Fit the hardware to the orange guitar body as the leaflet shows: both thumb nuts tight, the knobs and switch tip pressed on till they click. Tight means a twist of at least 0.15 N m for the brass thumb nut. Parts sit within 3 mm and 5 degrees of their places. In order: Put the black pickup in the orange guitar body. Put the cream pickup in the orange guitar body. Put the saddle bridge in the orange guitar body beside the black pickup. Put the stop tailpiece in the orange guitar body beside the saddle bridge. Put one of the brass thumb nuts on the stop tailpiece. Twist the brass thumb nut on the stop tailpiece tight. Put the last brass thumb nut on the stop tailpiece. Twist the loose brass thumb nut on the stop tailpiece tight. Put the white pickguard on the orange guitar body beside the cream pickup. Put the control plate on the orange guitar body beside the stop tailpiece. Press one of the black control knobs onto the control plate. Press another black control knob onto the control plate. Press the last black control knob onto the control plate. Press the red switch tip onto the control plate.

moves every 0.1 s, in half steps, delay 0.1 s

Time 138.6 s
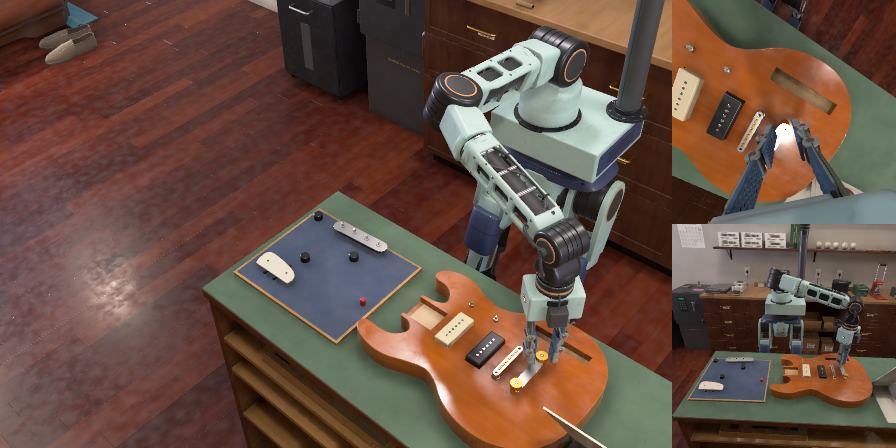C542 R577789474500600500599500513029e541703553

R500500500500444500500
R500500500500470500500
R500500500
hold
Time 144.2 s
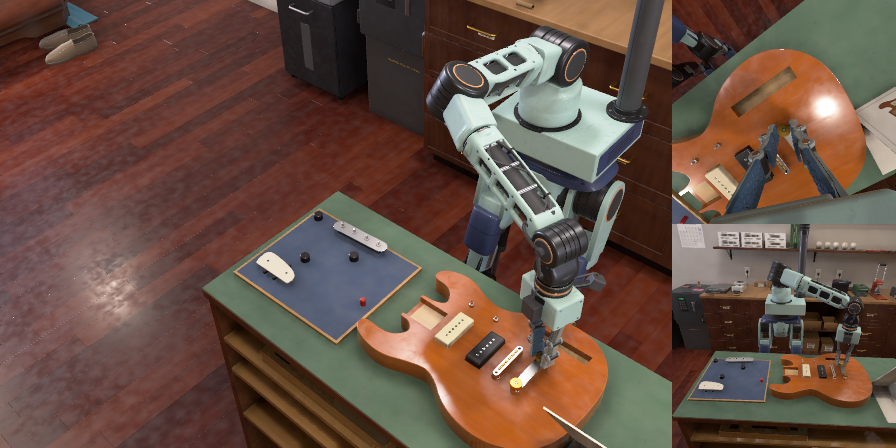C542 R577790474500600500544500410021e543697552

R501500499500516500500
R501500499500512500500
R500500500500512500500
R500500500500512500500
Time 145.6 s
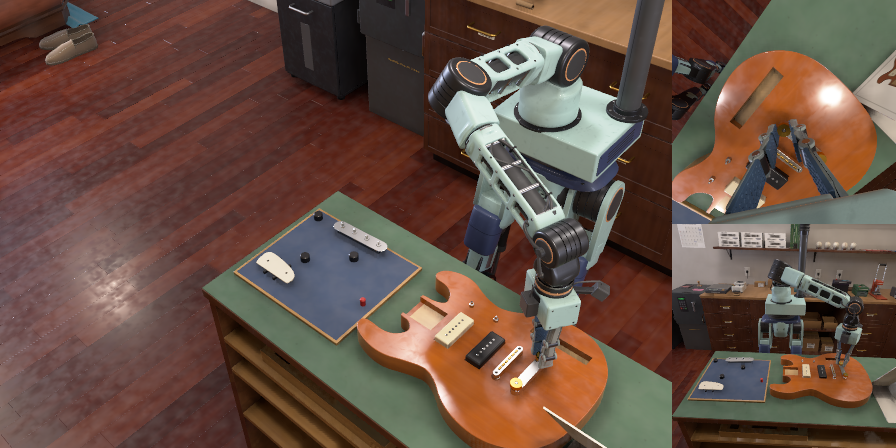C542 R577790474500600500521500402021e544696552

hold
hold
R500500500500500500504
hold
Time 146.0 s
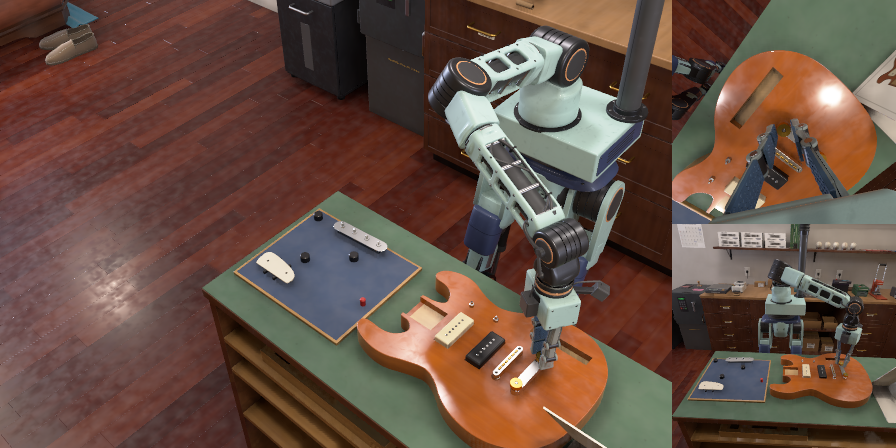C542 R577790474500600500521500402026e544696552

hold
hold
R500488500
R499474501500500500540
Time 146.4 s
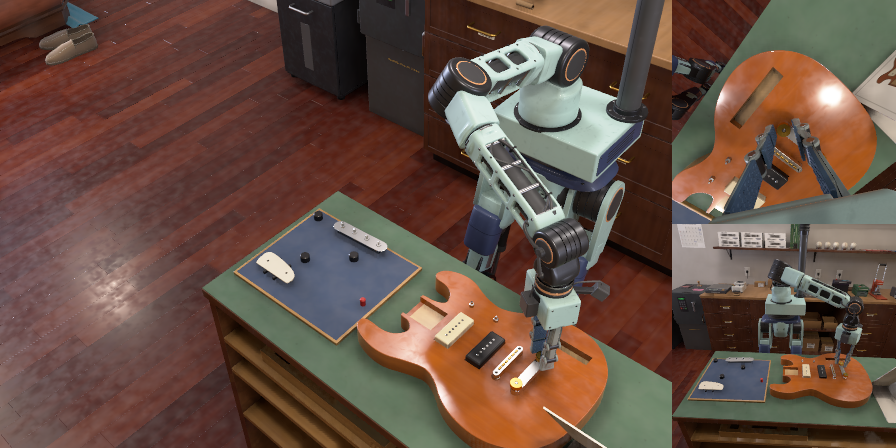C542 R577790474500600500521500402030e544696552

R492470506500500500540e493488510
R482472511500502500540e487490518
R460478526501506499540e473488532
R440484543501510496540
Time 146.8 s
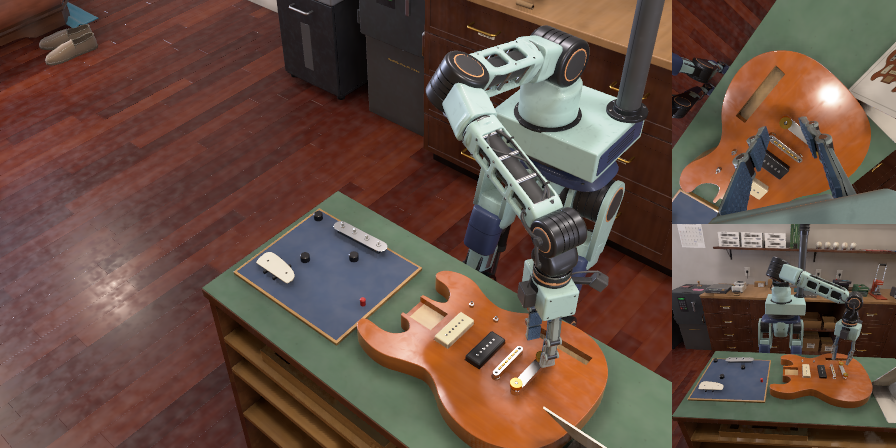C542 R575784475500600500521500402061e543693555

R426490552500520492540
R423494552502528489532e450494570
R431496546502534489500e456502563
R442498540501534487500e463502558
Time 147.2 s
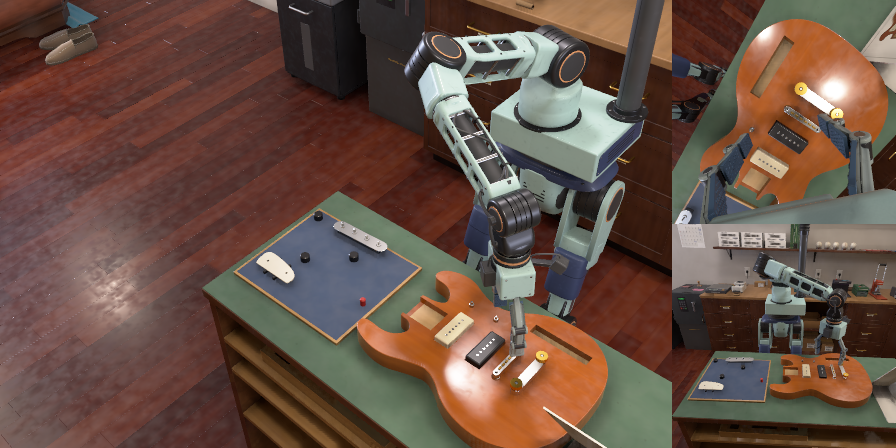C542 R560781486505600499507499400118e533690568

R451498534501534487500e469502555
R454500533499534486500e470504554
R455500532498534487500e473504557
R453500531498534487500
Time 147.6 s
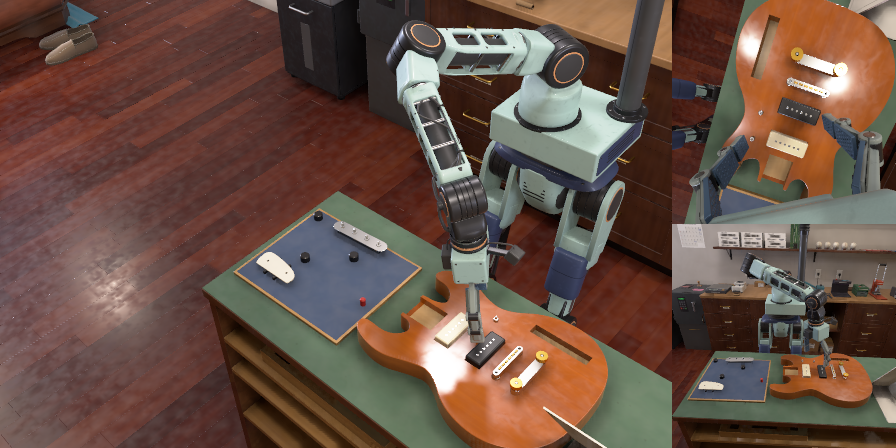C542 R549781494515599496480499402121e525690581

R455500529497534489500
R453500531497534489500
R455500532495534487500e481506566
R453500531492534488500e481512566
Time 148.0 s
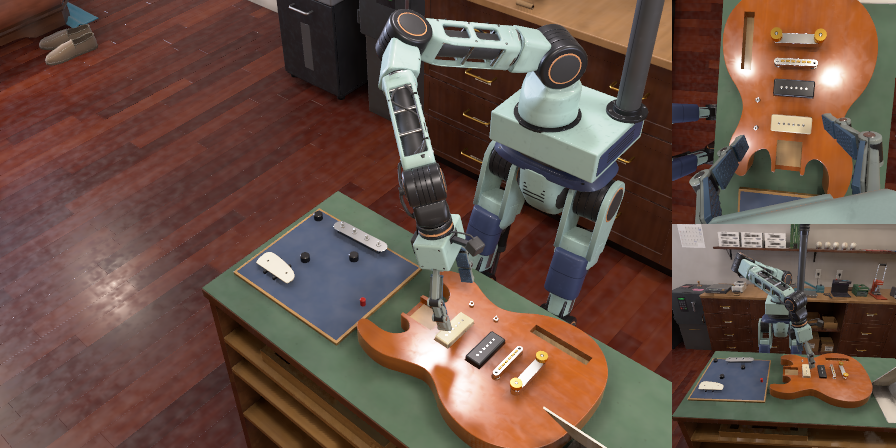C542 R537781501523597488452500412121e520691597

R453500531492534490500e486504569
R453500531492536490500e491502567
R452502532492536490500e493504567
R453502531491534492500e496502567
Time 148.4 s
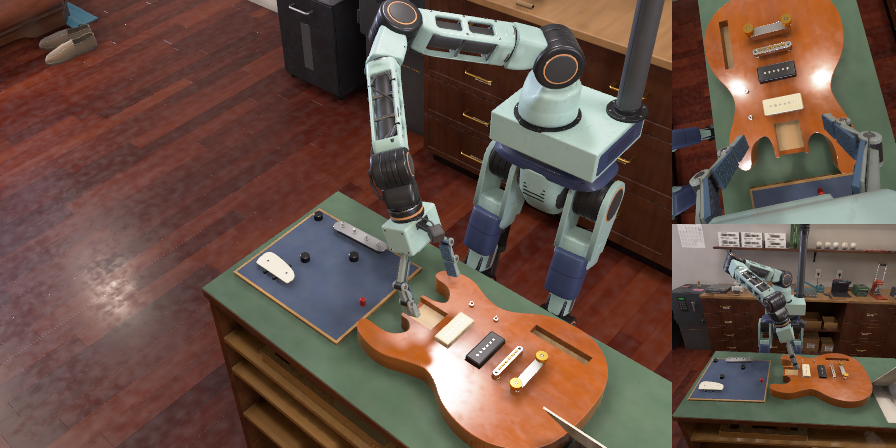C542 R528781507525594477433500426121e518692608

R455502529490534491500e498506565
R453502531490534491500e500506565
R452502532490534493500e505502563
R453502531488534495500e507500561
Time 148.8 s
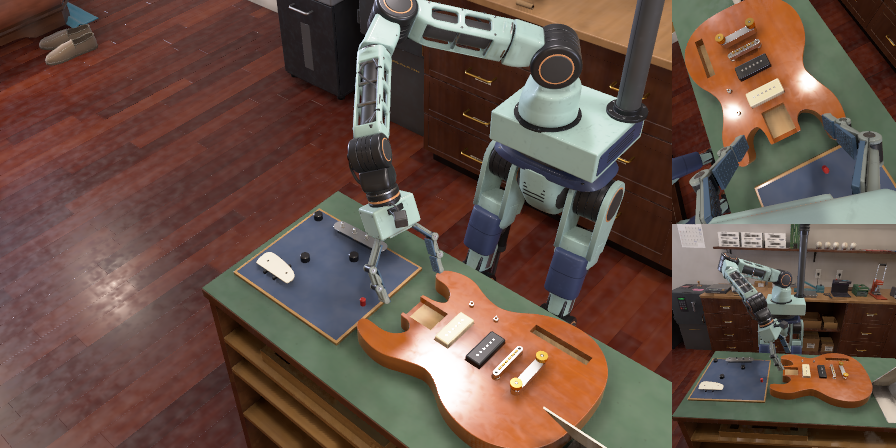C542 R518781514524590463416500446121e517693623

R453502531488534495500e510498558
R451502531488534495500e511500556
R452502529489534498500e513500555
R453504531489534498500e514498550
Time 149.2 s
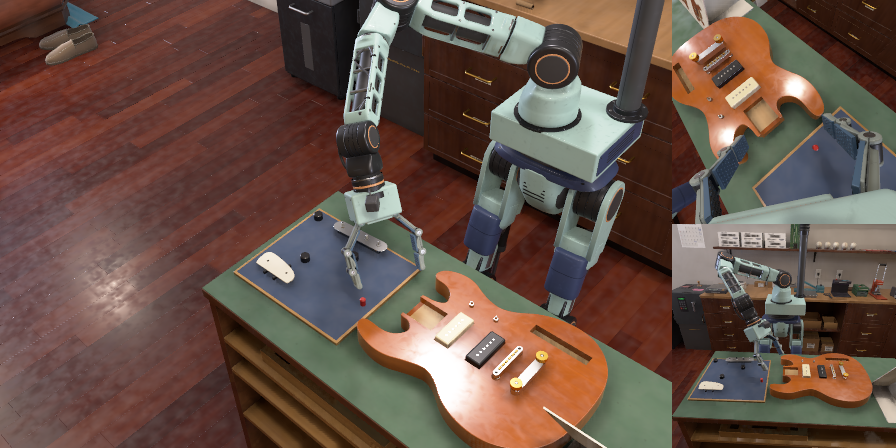C542 R507782521516585450405500470121e519693636

R453504531487534496500
R451504531487534499500
R452504532487534502500
R452502532487534502500e522458514
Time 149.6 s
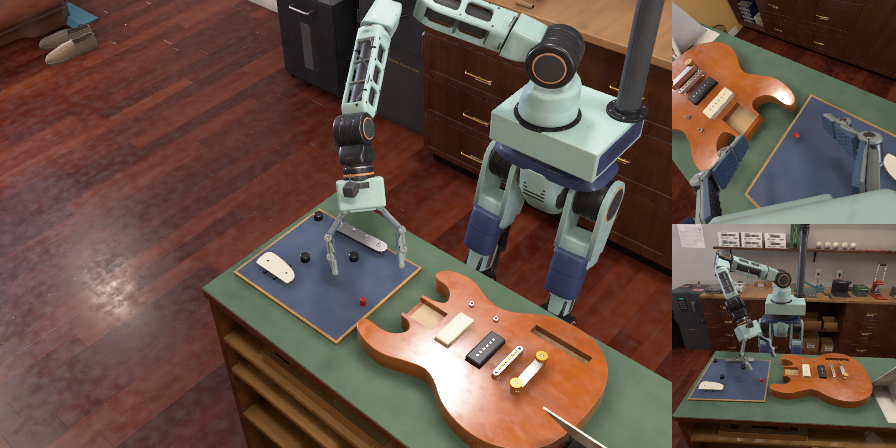C542 R497783528503580440400500496121e522691646

R453504531487534499500e521446495
R453504531487534502500e519444485
R451504531489536503500e517450478
R452506532489536503500
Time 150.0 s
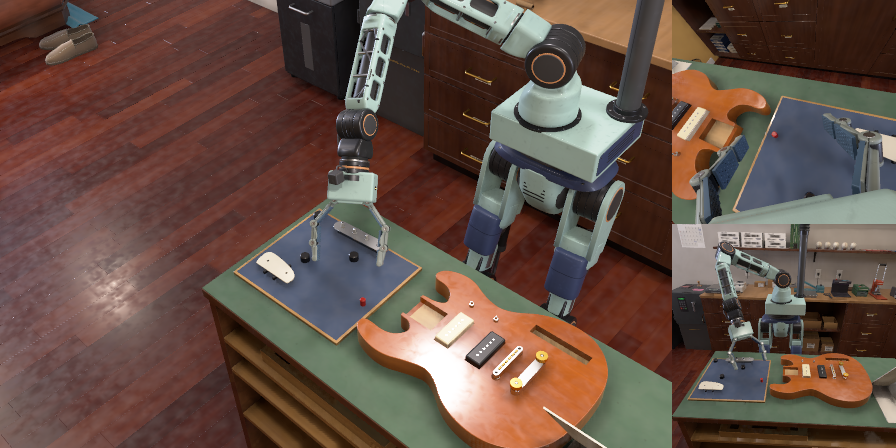C542 R486783535485573433402500522121e527681646

R449506532489536506500e509470476
R448506534489534506500e505480480
R440508543490534508500e501488482
R436510544490534508500e495504493
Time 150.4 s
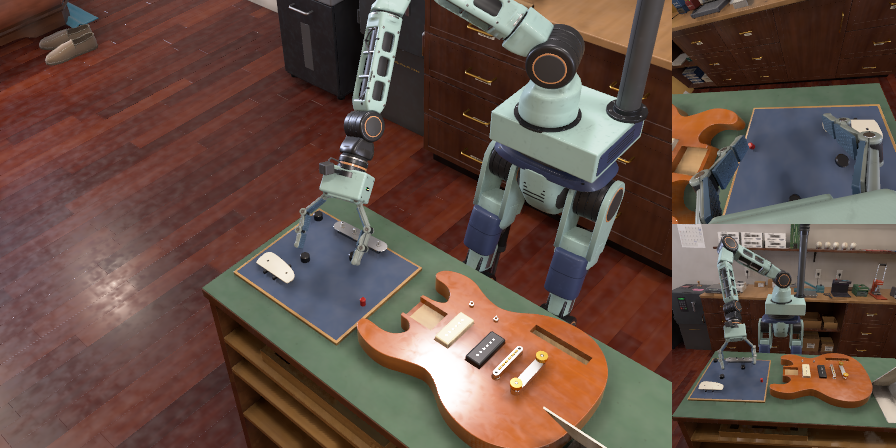C542 R475785542465566434412500547121e529675642

R429514549492530506500e491522510
R427518550495524506500e488532519
R436516544496516504500e490532520
R452516535499508501500
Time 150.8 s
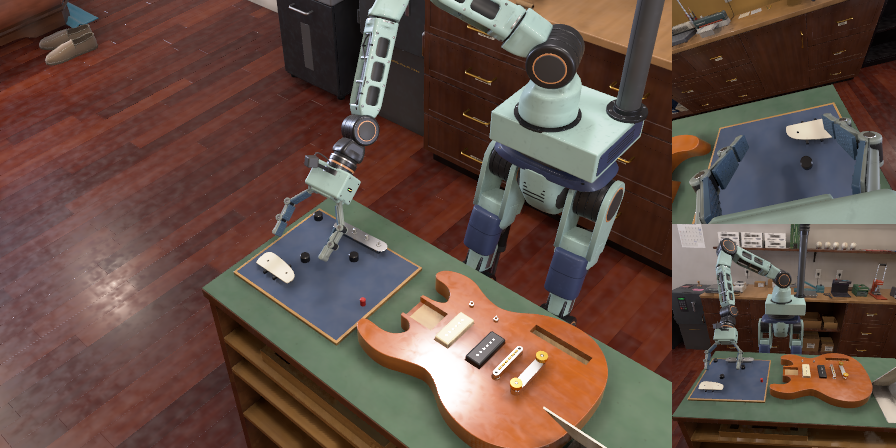C542 R460787553448560439424500565121e527679644

R467512524
R481508512
R492504506
R499500501
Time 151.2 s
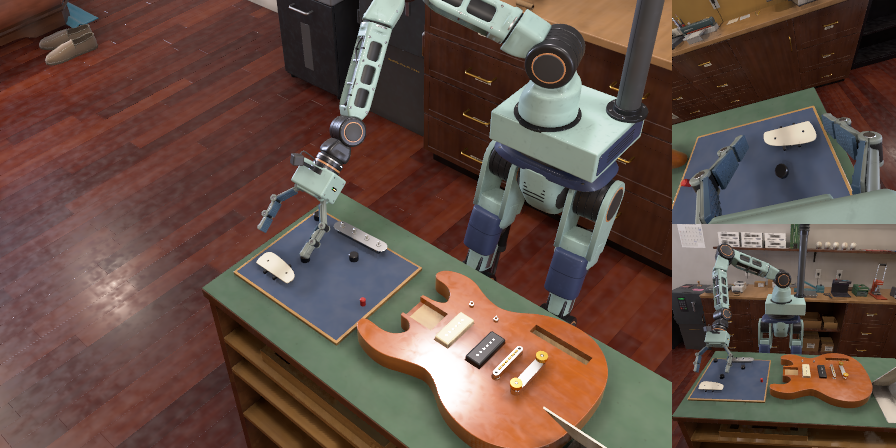C542 R452790558445559441427500568121e526685648

hold
hold
hold
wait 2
R492504490
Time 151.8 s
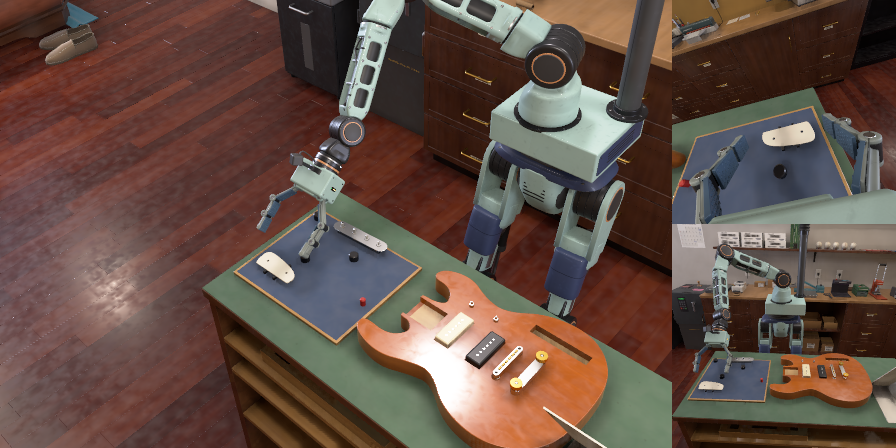C542 R451790558445559441427500568121e526685648

R485510481
R480524474499500501500
R479536473
R485546484
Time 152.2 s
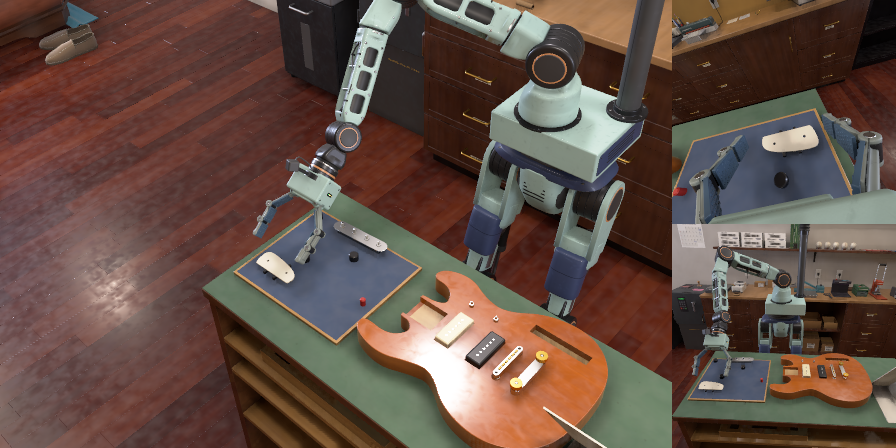C542 R448794554445559440427500568121e522691644

R495546493
R500534500500500500500
R501520501
hold
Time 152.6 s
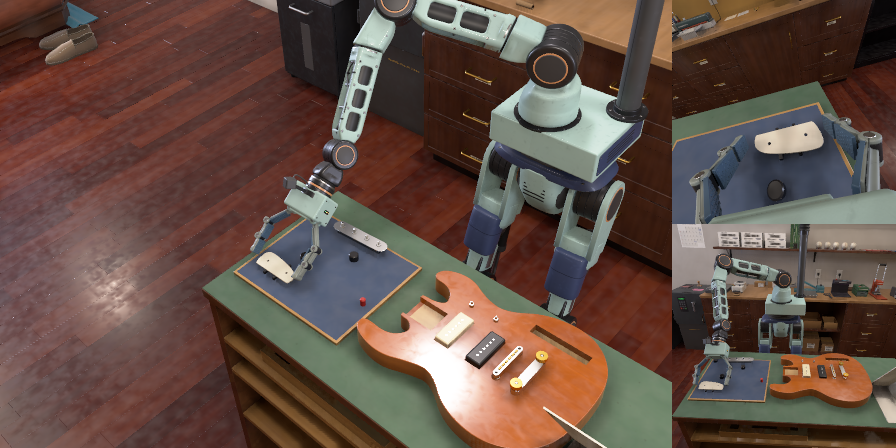C542 R447802552445559440426500568121e520698644

R500502500
R500500500500500500475
hold
R500500500
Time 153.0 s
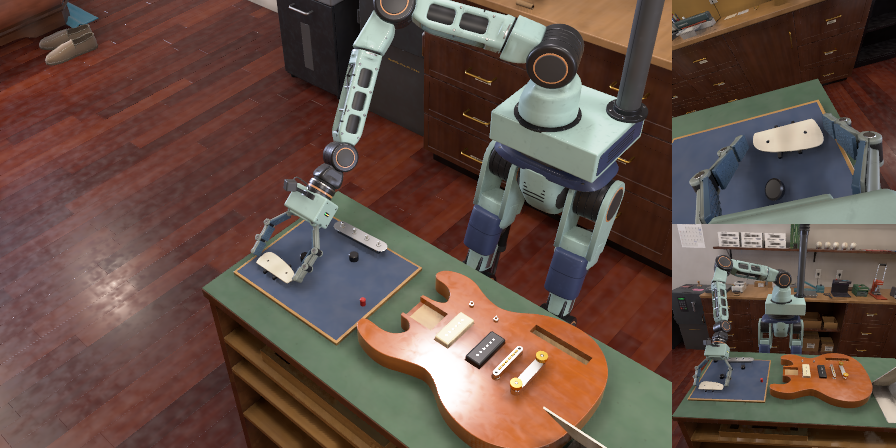C542 R447803553445559440426500568121e520698644

hold
hold
hold
R500498500
R500488500
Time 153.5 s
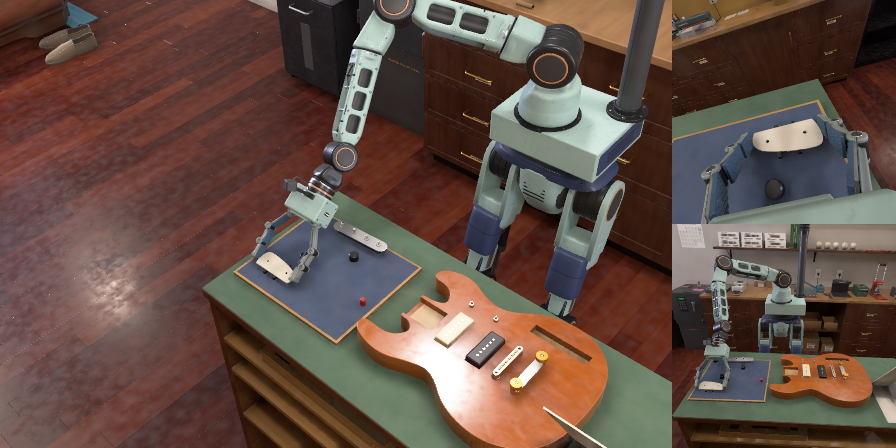C542 R447803553445559440426500568107e520698644

R500476500
R500462500
R500454500
R500460500
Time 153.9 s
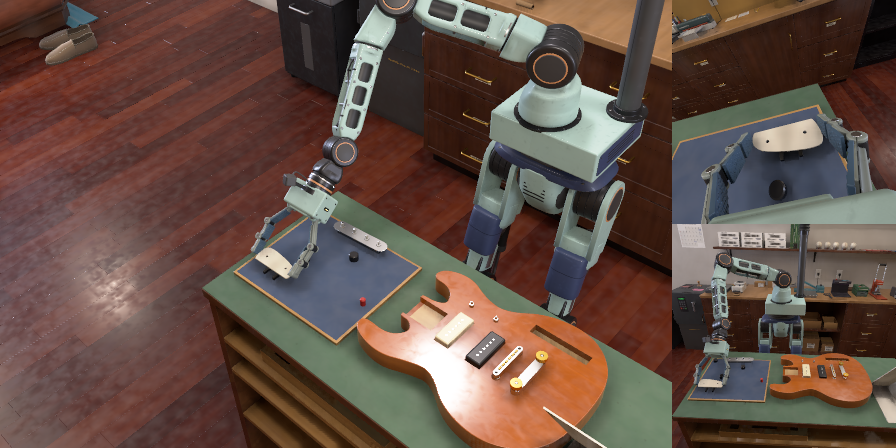C542 R447798552445558440426500568107e521694644

R500474500
R500488500
hold
hold
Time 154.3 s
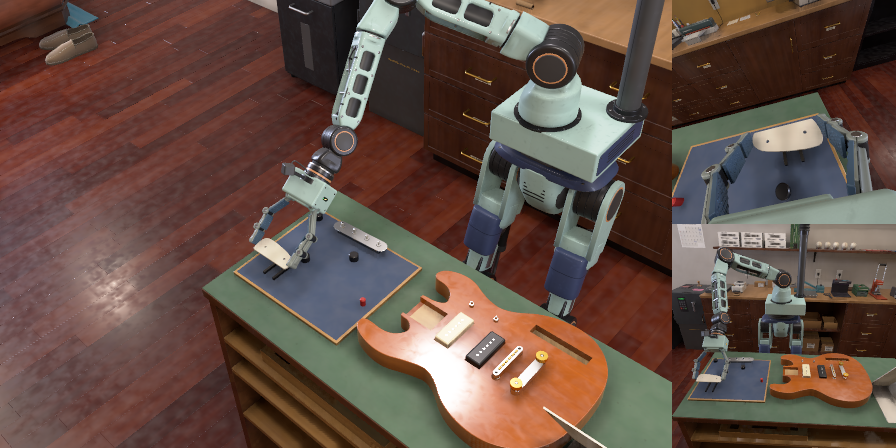C542 R447792553445559440426500568107e523689644

hold
R511498494e501486487
R528496487
R553494478
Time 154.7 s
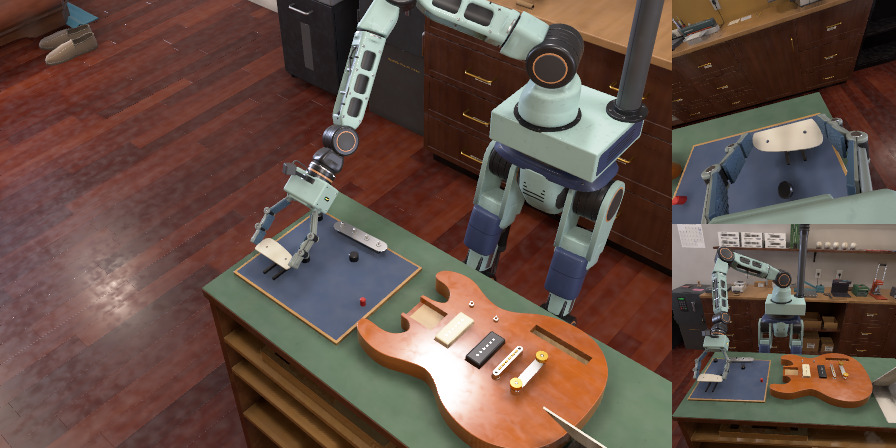C542 R449791552445558440426500567107e523688643

R574492469
R590492463
R598494457
R598496457e510460439
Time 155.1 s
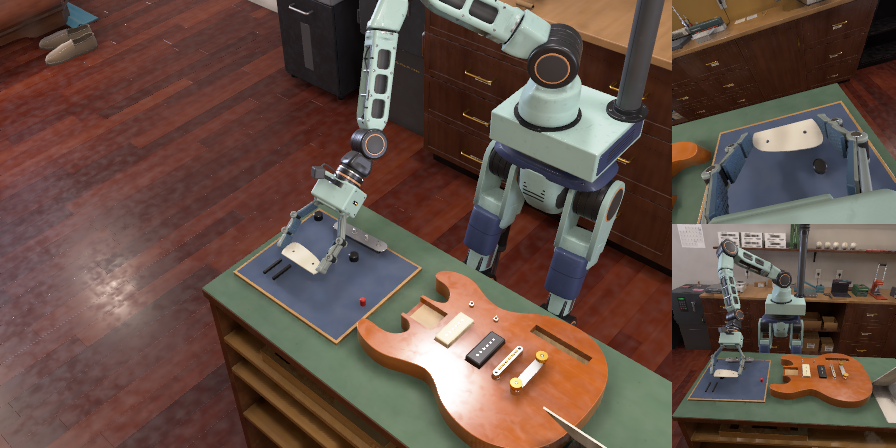C542 R466790545445558440427500568107e524679636

R600496458501502499500e510466436
R601494457e507476442
R600496458e506484440
R598498457
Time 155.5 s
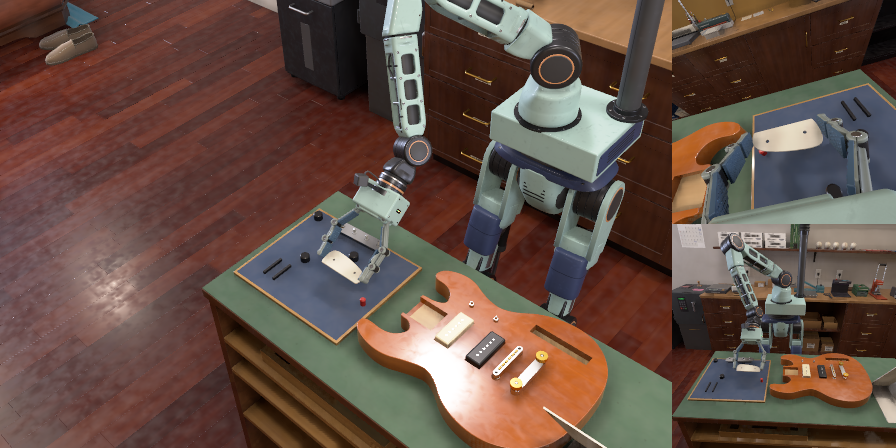C542 R488788535444559441427500569107e526672623

R598498457
R601498457
R601500457500500500500
R600500458501502501500
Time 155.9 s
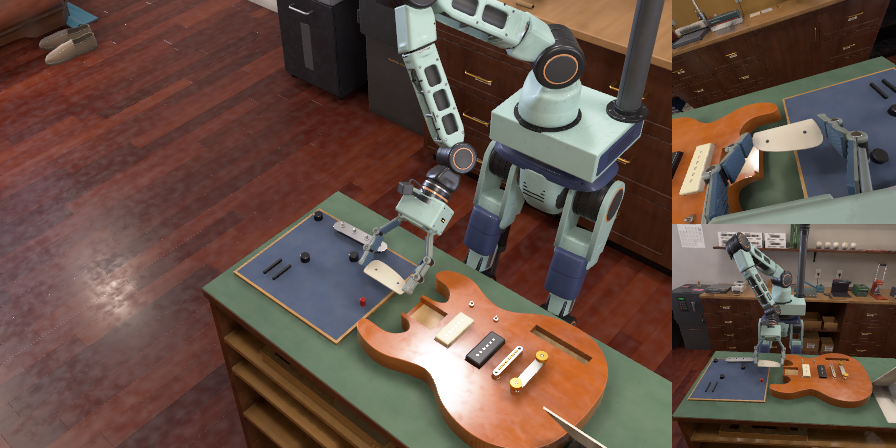C542 R510788526444559441427500569107e527672609

R601500457
R601504457e511524407
R600504458e518528406
R597506458
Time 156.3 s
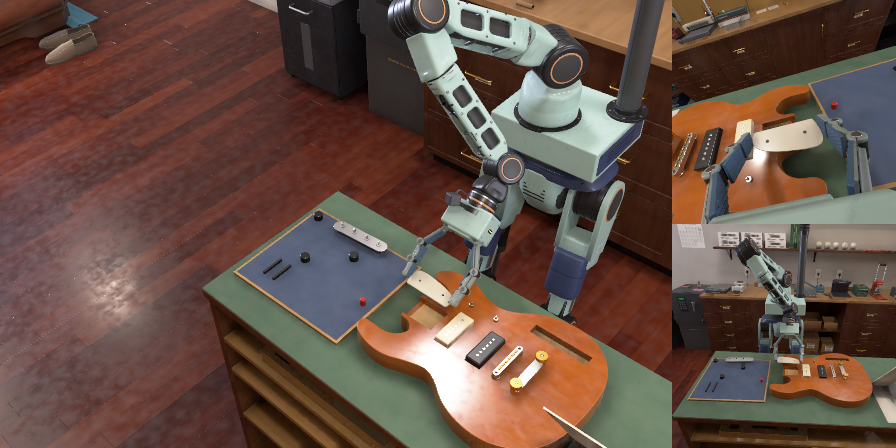C542 R535788515444559442428500569107e529678585

R590506460
R573506467
R558508474
R539508484
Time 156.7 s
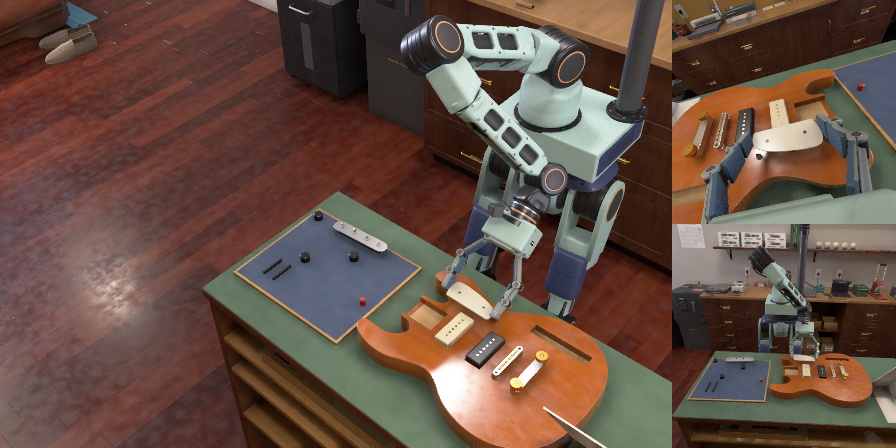C542 R551790509444559442428500569107e533684572

R522506490
R510502495
hold
hold
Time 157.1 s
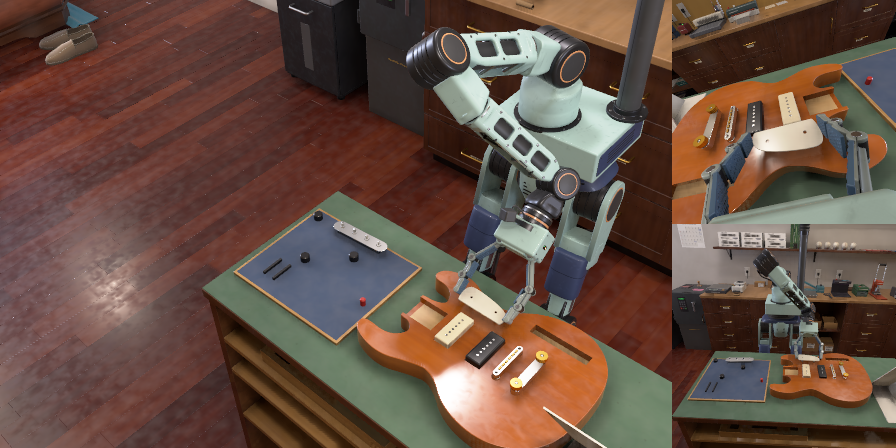C542 R555791507444559442428500569107e536687566

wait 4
R500502500
R503504500
R503506500
R500508500499500501500
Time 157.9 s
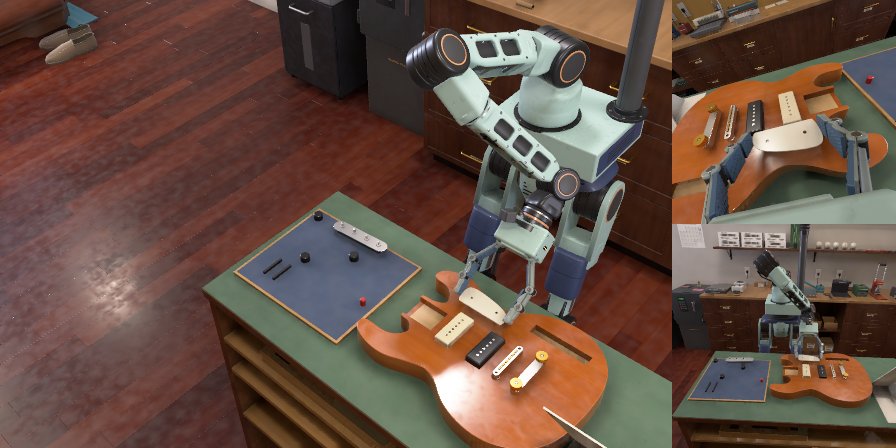C542 R555791507444559442428500569107e536687566

R500508500
R500508500
R500510500
R500510500
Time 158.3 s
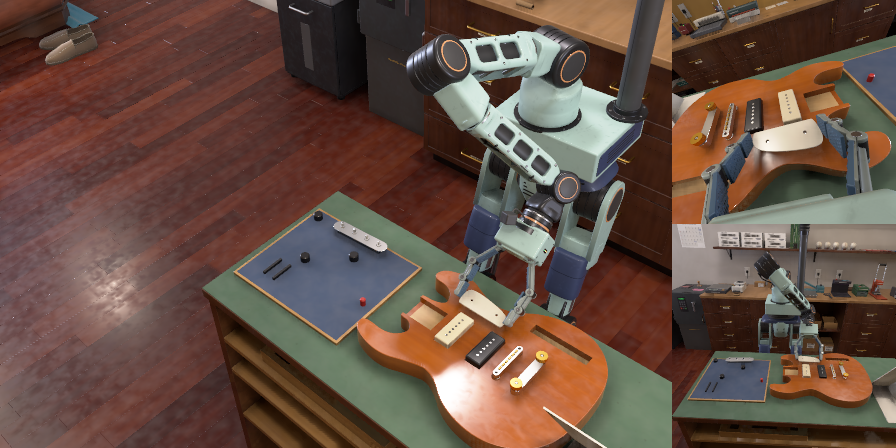C542 R555793507443558441428500569107e536690564

R500508500
R500508500
R500506500
R500504500
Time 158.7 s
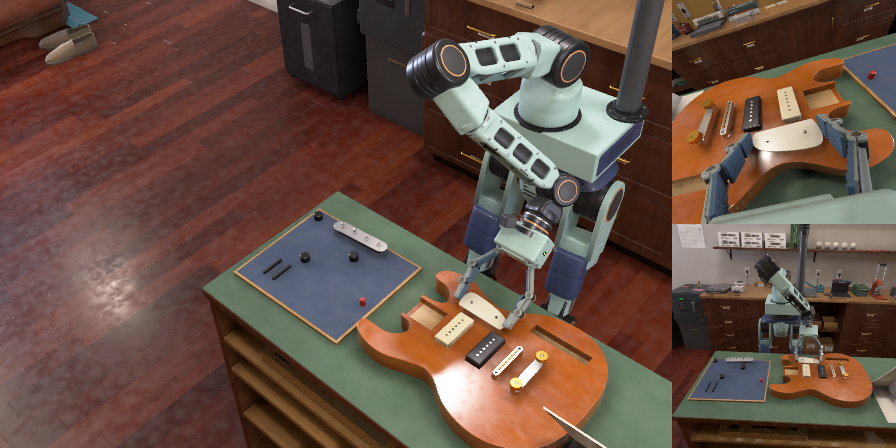C542 R555795507443558441428500569107e535691564

R500500500
hold
hold
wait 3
R500500500500500500514
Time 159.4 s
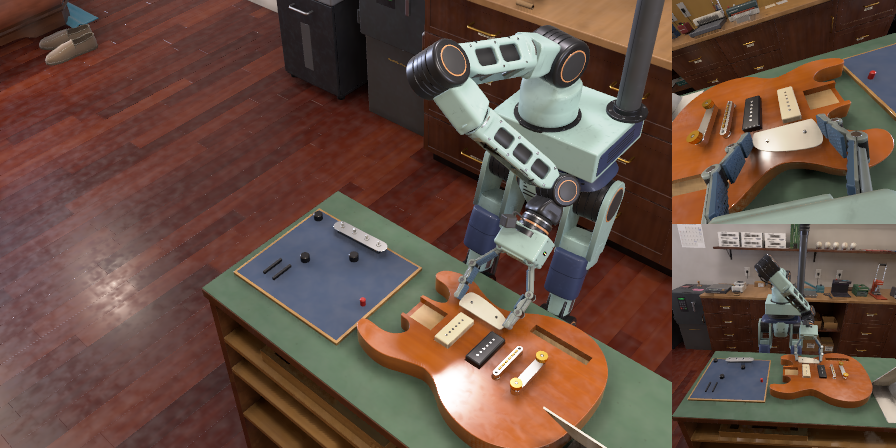C542 R555795507444558441428500569107e535691564

R500500500500500500504
hold
hold
hold
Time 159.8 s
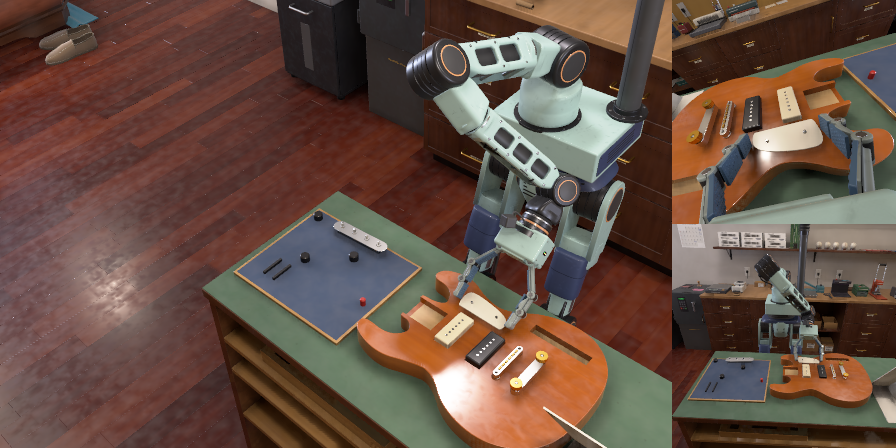C542 R555795507444558441428500569111e535691564

hold
R500500500500500500504
hold
hold
hold
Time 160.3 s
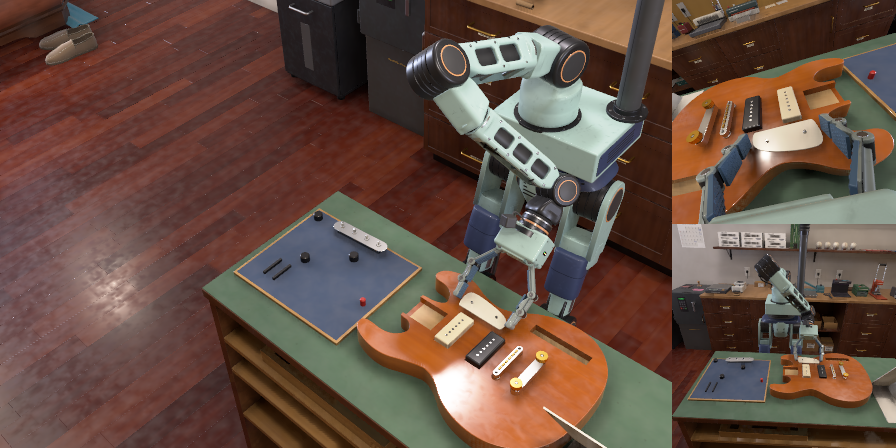C542 R555795507444558441428500569115e535691564

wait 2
R500488500
R499474501
R493464505
R479460511500502500460
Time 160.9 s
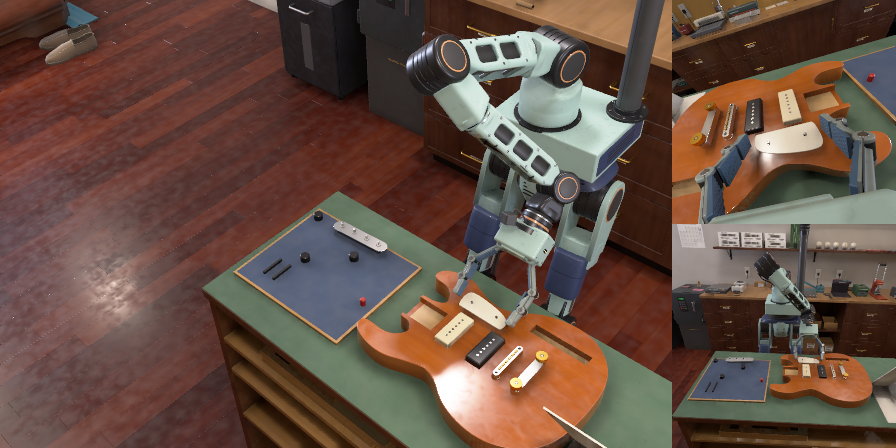C542 R555792507444558441428500569115e536689565

R456462525500512500460
R435470539501522499460
R434478540503528497460
R440488537503534497460
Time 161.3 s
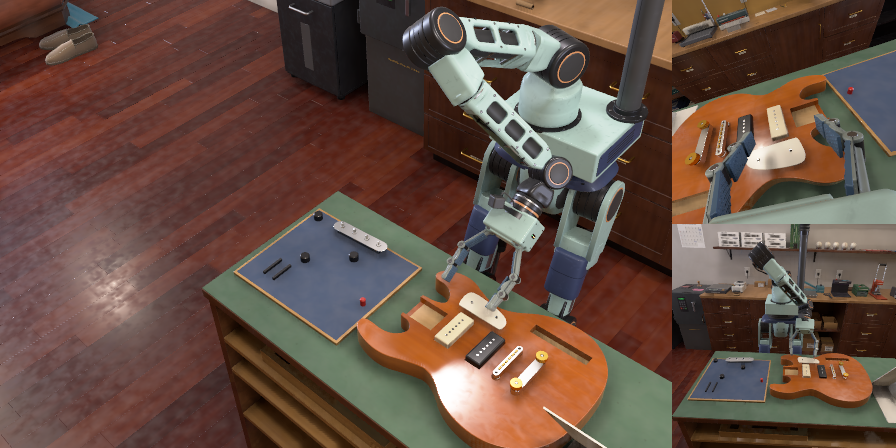C542 R546784512439558447434500575095e534679575

R445492534501538499471
R447494535501538499500
R449496535501536499500
R451498536501536499500
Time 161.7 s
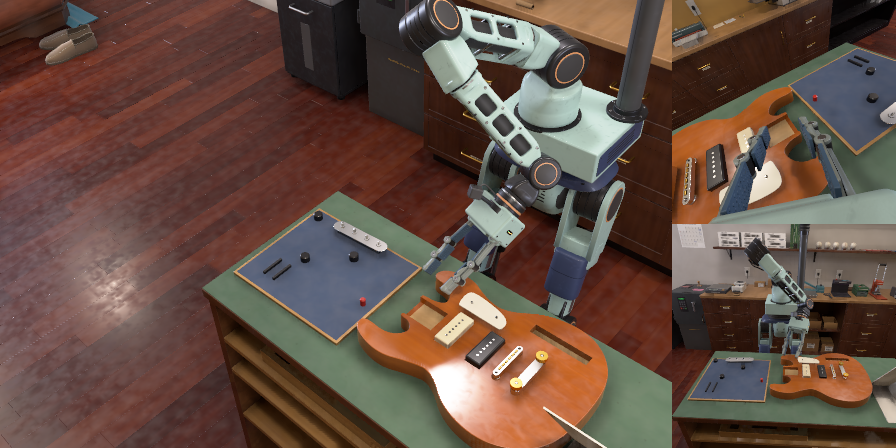C542 R534782520429561465456500590052e533676579

R452498538501536496500
R452498538501538496500e488506516
R452498538501538499500e488510513
R454500539501536499500
